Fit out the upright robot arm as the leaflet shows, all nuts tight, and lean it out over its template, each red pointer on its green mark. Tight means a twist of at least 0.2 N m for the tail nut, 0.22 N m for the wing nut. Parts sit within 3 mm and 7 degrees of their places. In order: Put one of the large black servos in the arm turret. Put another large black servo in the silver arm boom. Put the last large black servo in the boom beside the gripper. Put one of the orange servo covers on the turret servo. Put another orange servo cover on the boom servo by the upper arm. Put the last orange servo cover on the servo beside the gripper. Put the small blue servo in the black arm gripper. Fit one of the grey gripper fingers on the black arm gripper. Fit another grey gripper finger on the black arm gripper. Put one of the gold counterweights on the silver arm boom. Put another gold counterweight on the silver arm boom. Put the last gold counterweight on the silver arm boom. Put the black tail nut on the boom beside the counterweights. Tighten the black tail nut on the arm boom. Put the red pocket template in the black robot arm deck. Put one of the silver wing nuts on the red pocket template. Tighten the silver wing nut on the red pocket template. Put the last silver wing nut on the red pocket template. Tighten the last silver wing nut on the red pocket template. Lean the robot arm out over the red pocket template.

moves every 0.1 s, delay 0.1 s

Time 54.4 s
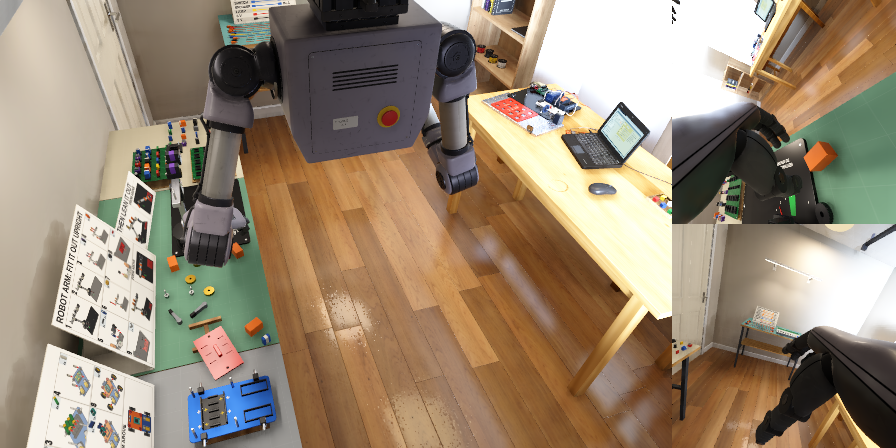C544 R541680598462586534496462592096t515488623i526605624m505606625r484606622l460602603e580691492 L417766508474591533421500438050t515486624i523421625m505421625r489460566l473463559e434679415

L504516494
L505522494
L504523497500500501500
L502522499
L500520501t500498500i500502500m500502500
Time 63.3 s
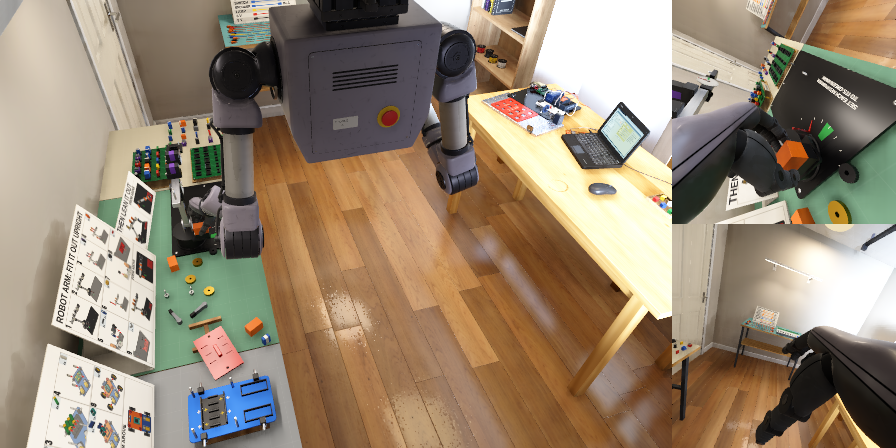C544 R541680598462586534496462592096t515488623i526605624m505606625r484606622l460602603e580691492 L391762514457590490529503404037t515480624i523428625m505427625r488458559l473461553e448688428

Lr500501505l500501505
Lr500500504
L501495500
L503487501t500501500i500499500m500499500l500500501
L509477497499507498500t500504500i500495500m500495500
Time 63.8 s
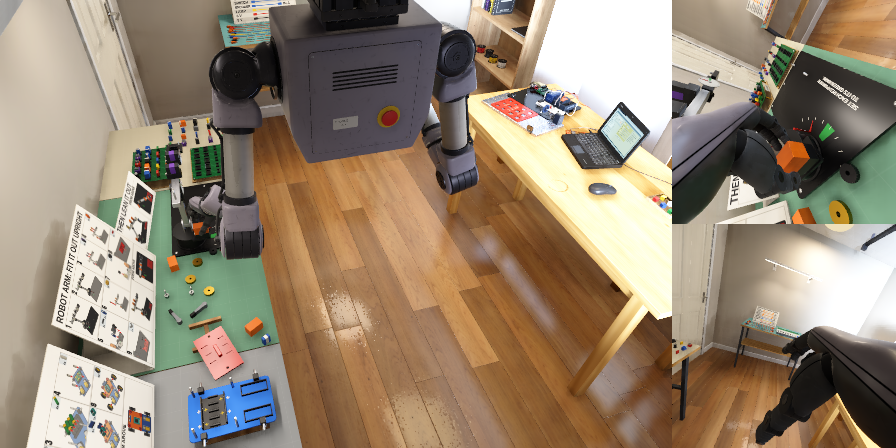C544 R541680598462586534496462592096t515488623i526605624m505606625r484606622l460602603e580691492 L391761514457590490529503404040t515481624i523426625m505426625r489460565l473462559e448688427

L516469492498517496500
L521476479498529494500
L523491468498539493500t500502500
L515505464499540495500
L503514469501535497500
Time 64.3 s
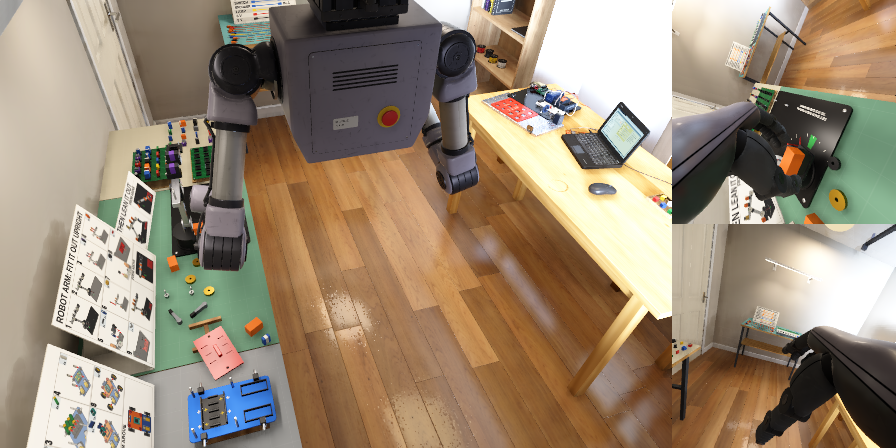C544 R541680598462586534496462592096t515488623i526605624m505606625r484606622l460602603e580691492 L401751504464593505483499401049t515485624i523421625m505421625r489460566l473462559e442678411

L495519473501531498500
L485519479501528499500
L474517486501524500500
L466515491501521501500
L462515493501521501500
